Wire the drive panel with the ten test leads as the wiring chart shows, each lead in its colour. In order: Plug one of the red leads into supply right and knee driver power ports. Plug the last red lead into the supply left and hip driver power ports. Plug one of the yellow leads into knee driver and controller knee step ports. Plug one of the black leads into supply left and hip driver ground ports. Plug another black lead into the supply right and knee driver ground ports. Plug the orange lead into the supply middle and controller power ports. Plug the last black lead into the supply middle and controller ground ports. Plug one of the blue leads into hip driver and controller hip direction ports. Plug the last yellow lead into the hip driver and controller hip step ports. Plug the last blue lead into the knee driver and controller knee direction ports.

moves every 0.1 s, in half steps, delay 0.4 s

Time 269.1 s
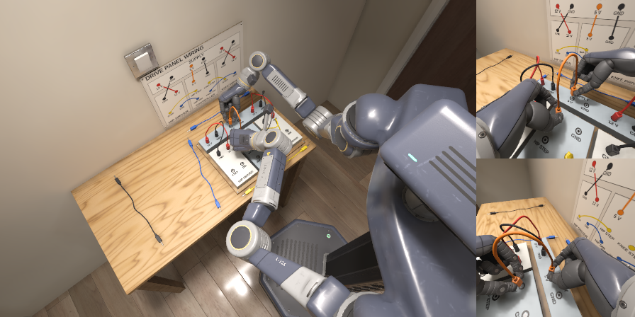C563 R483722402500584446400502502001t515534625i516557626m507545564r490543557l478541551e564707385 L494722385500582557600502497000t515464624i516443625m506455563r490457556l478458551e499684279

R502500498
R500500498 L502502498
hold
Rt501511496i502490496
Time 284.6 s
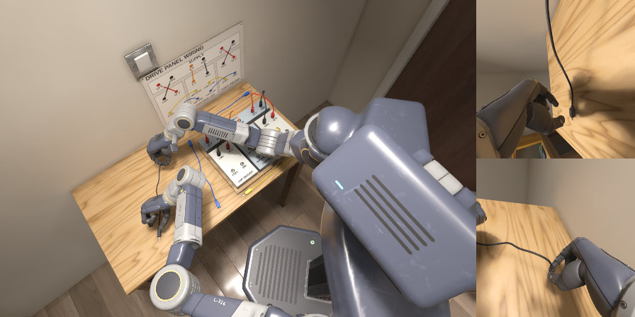C563 R422727359498597476400498503002t515535624i516557626m507545564r490543556l478542551e520709366 L422730303484576437597500475011t515471624i515435625m507457574r490460566l479461559e459672252

R532508493479512504500
R521504496487508502500
R511502498494504501500
hold
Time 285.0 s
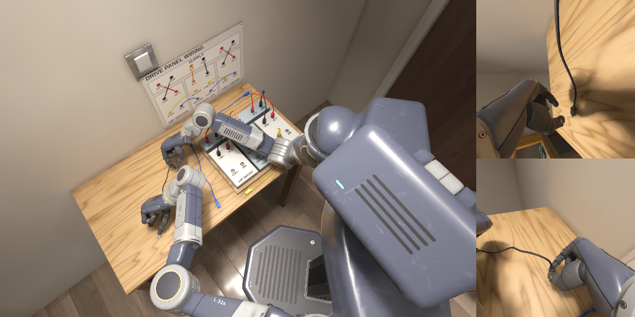C563 R433730358490587452402499519002t515535624i516557626m507545564r490543556l478542551e531716360 L422730303484576437597500476011t515471624i515435625m507457574r490460566l479461559e459672252

hold
hold
hold
hold
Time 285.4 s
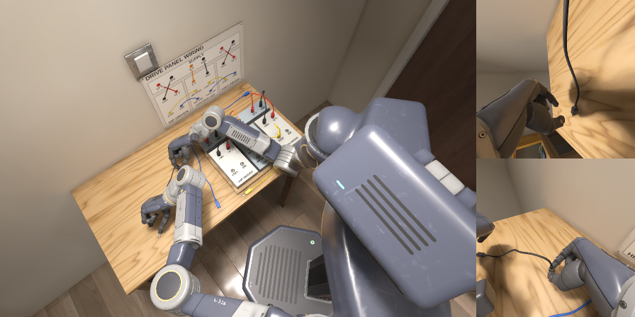C563 R436730357486582445403500525002t515535624i516557626m507545564r490543556l478542551e536720355 L422730303484576437597500476011t515471624i515435625m507457574r490460566l479461559e459672252

R501498496
hold
hold
hold
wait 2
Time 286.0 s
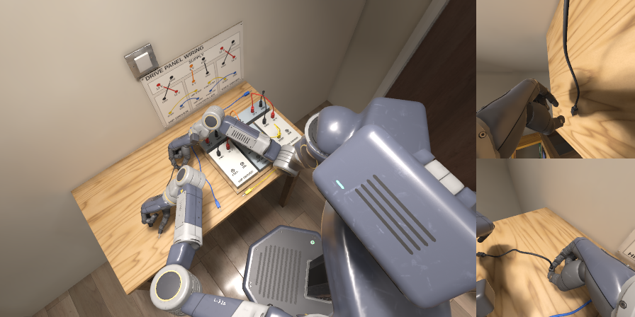C563 R436731357486582445403500525002t515535624i516557626m507545564r490543556l478542551e536720355 L422730303484576437597500476011t515471624i515435625m507457574r490460566l479461559e459672252

L504504499502498500500
L508512501502496500500
L510524502500494500500
L508532501
L504532499
L503526496t500496500i500503500
L500516498t500495500i500504500
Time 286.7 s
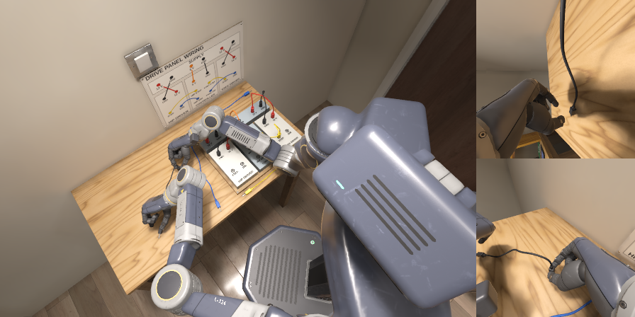C563 R436731357486582445403500525002t515535624i516557626m507545564r490543556l478542551e536720355 L423731303485577438597500477011t515471624i515435625m507457574r490460566l479461559e459673252

L500508498t500495500
Lt500495500i501504500
Lt500495500i501504500
Lt500495500i501504500
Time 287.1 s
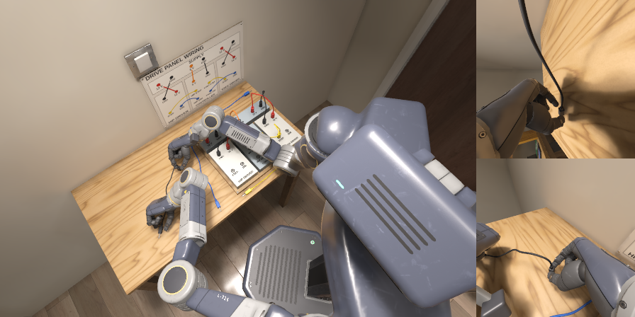C563 R436731357486582445403500525002t515535624i516557626m507545564r490543556l478542551e536720355 L424738304486576437598500479010t515471624i515435625m507457574r490460566l479461559e462676254

Lt500499500i500501500
L502496498t501493497i501507497m499500499r500500499l500500499
R502496498 L502492498t501487495i502513495m500500497r500500497l500500497
R504488499 L506482503504498501500t502483493i503516494
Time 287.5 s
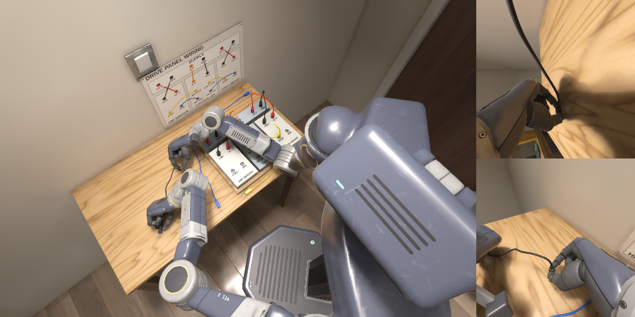C563 R436731357486582445403500525002t515535624i516557626m507545564r490543556l478542551e536720355 L424739304486576437598500479002t515465625i516439625m507457574r490460566l479461559e462677255

R506478501500498500500 L511470508508498499500i502515495m500500497r500500497e491480494
R511468504500496500500 L521458520519498497500m500500497r500500497l501499498
R517462509500496500500 L533450532527496497500i502516494m500500497l501499498
R520458512500494500500 L542446540533496496500t502486495m500500497r500500497l501499498
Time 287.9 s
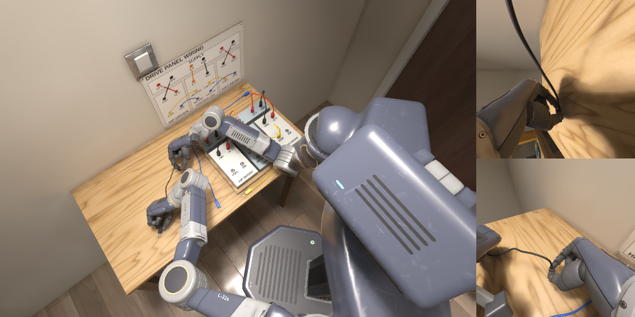C563 R436730357486582445403500525002t515535624i516557626m507545564r490543556l478542551e536720355 L424739304486576437598500479000t515463624i516441625m506456573r490460565l479461558e462677255

R522456514498494500500 L545446545535496496500m500500497r500500497l500500498
R520454514498494500500 L545448547535496496500
R520456512500494500500 L545448547536496494500m500500497r499499497l500500498
R522456512500494500500 L545448545538496495500e498492502
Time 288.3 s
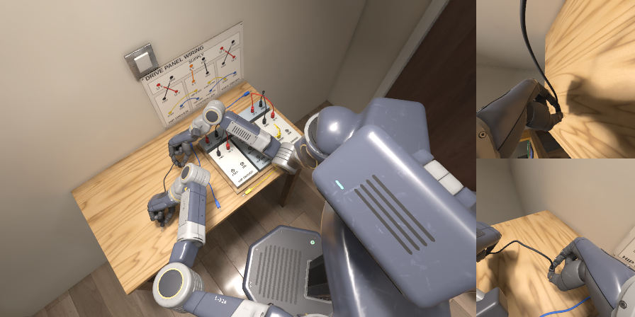C563 R438724358487582445403500523002t515535624i516557626m507545564r490543556l478542551e535719357 L428731309489584447598501481000t515462624i516441625m507456569r491460561l479460555e460673253

R522454514500492500500 L545448545538494495500i501516494m500500497l500499498
R522454514500492500500 L545448545536494494500
R522456514500494500500 L545450545535496496500m500499498r500499499l500499499
R522456512500494500500e496478532 L545450545537496496500
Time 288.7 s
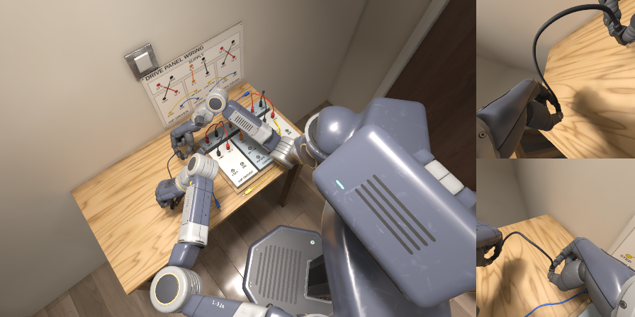C563 R443715362489582444402500518002t515535624i516557626m507545564r490543556l478542551e534716362 L438720320493596472599503484000t515462624i517441625m507456566r490460558l479460553e459672252

R522456512500494498500 L545450543538496495500
R522456512500494498500 L545450543538496495500r500498499l500499500
R522456514500494500500 L547452545535496496500e507500516
R522456514498492500500 L547452545535496496500
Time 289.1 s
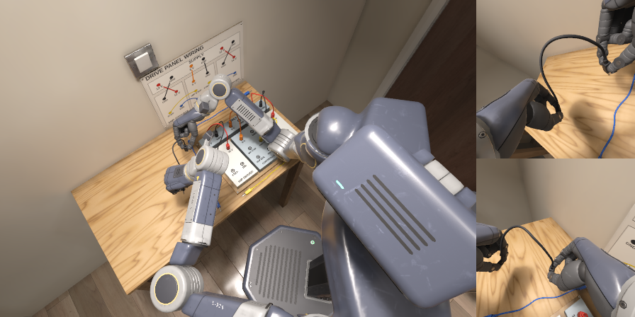C563 R447705365492582443401500513002t515535624i516557626m507545564r490543556l478542551e532713367 L448708332497600499599503489000t515462624i516441625m507456563r490459557l478459551e459671253

R522454514498492500500 L545450545537496496500
R522456512500494500500 L545454545536496494500
R525458517500494500500e506472534 L546456547533496496500
R536466529e529470542 L552464550525496498500
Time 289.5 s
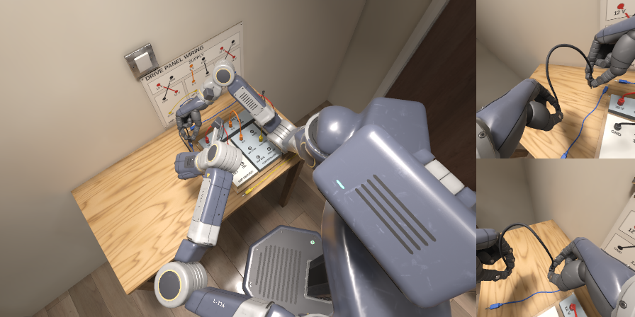C563 R452696369495582443400500509002t515535624i516557626m507545564r490543556l478542551e531708374 L458698343500596527600502493000t515462624i516441625m507455563r490457556l478458551e461672256

R547476543500498500500e550470541 L559474557516498499500e527484552
R560488560e566468538 L566486565508500499500e538478562
R571494570e579466534 L573494570e550478570
R574498572e584462529 L574500572e560478572
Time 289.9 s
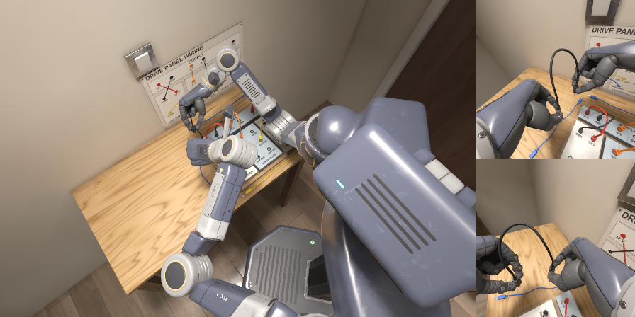C563 R457687372498582442400500504002t515535624i516557626m507545564r490543556l478542551e531702380 L467687355501586551600500497000t515462624i516441625m507455563r490457556l478458551e464673262

R574498572e581458525 L574498572e567476569
R574498572e562466517 L575498570e574476564
R573502570e541478509 L571500568e579476559
R562516560e526490501 L560516560e573486546
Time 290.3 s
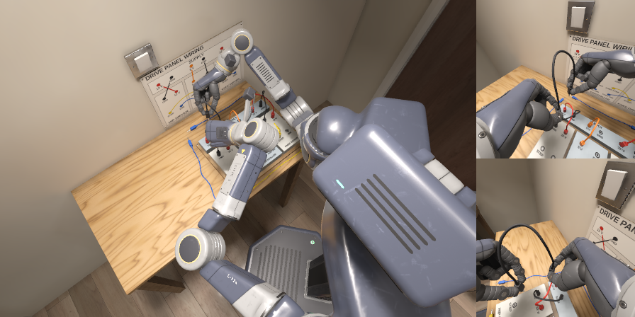C563 R467684383499582442400500503002t515535624i516557626m507545564r490543556l478542551e545695389 L479684368502582557600500497000t515462624i516441625m507455563r490457556l478458551e473669275

R548534547e519502493 L549534545e561498531
R528562525t502507498i501494498e513522484 L528564525e538520513
R511586508e509536473 L511588508e518538499
R502598498e504542468 L502598498e510546492
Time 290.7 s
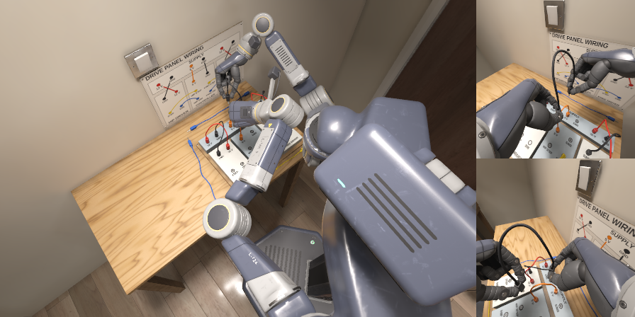C563 R484684400498582442400500503002t515535624i516557626m507545564r490543556l478542551e559689392 L496684384501582557600500497000t515462624i516441625m507455563r490457556l478458551e489664290

R501598496t501508498i501493498e502540468 L501598496e510544492
R503588496t501507498m500500499e501532472 L501588496
R502572498t501509497i501492497e500524480 L503572496
R502548498t501507498 L503548496
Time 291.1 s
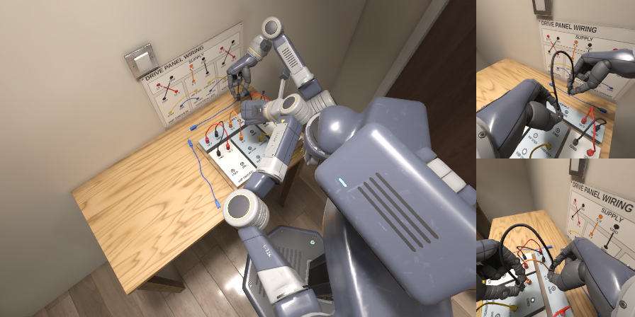C563 R492697409498581442400500503002t516535624i516558626m507545564r490543556l478542551e563693389 L504697394501582557600500497000t515462624i516441625m507455563r490457556l478458551e498667293

R500526498i501493498 L501526496
R500510498t500506498 L501510496
hold
hold
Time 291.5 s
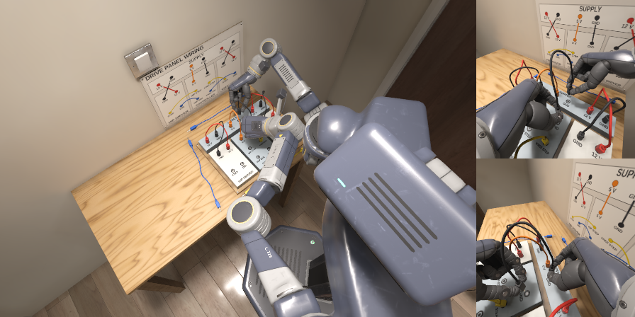C563 R492717409499581442400500503001t516535624i516558626m507545563r490543556l478542551e563700382 L504717394502582557600500497000t515462624i516441625m507455563r490457556l478458551e500676291

hold
hold
hold
R500496498 L501496496
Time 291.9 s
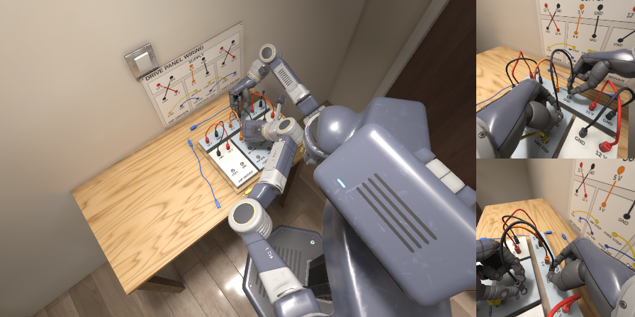C563 R492721409499582442400500503001t516535624i516558626m507545563r490543556l478542551e563702381 L504721393501582557600500497000t515462624i516441625m507455563r490457556l478458551e500677291

hold
hold
hold
R503500496504500503500 L502500498497500504500
R503502496507500507500 L504502499497500506500
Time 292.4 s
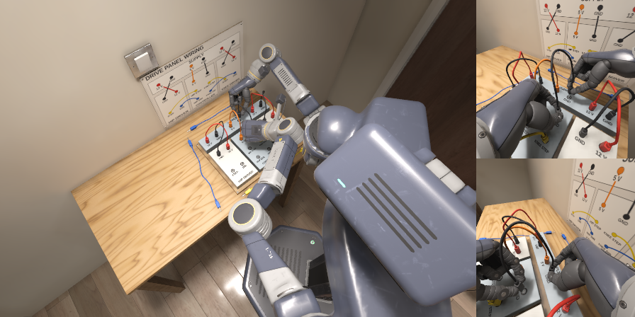C563 R492721409499582442400500503001t516535624i516558626m507545563r490543556l478542551e563702381 L504720393502582557600500497000t515462624i516441625m507455563r490457556l478458551e500677291

R502504498506500509500 L504504499495500507500
R503508496507500507500 L503506496495500507500
R501510496 L503510496497500506500
R501510496 L503512496
R500508498 L500508498
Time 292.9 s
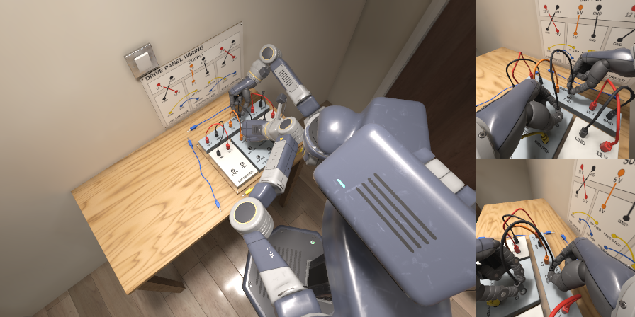C563 R492721409497583444400498503001t516535624i516558626m507545563r490543556l478542551e563703380 L505721393500583556600502497000t515462624i516441625m507455563r490457556l478458551e501677292

R502506498 L500504498
hold
hold
hold
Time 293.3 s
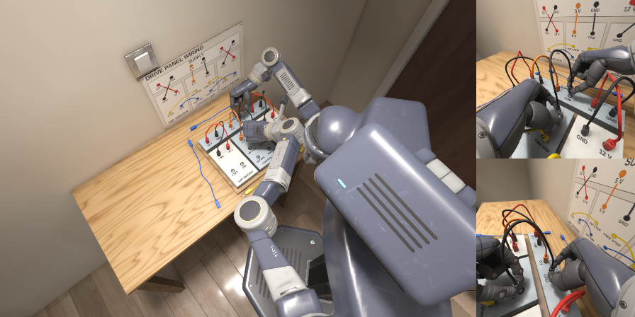C563 R492723409494585447400495503001t516535624i516558626m507545563r490543556l478542551e564704378 L505723393497584554600506497000t515462624i516441625m507455563r490457556l478458551e504677292

hold
Rt501511497i502488496m500499501r500500501l501500501 Lt503476489i505526487m500500501r500501501
Rt501518493i503481492 Lt505463480i508538477l501501501
Rt502519493i504480492r500500499l501500500 Lt506462478i509539475l501500500
